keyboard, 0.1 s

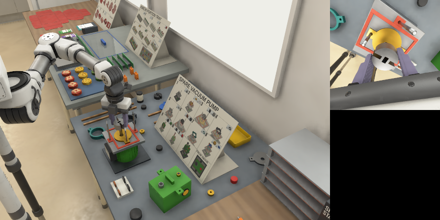R -214 759 932, -1 100 1, 96 1 -29, 47. Base. Camera 953, -2 60 80, 100 3 0

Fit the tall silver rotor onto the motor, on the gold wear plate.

> f2 x10
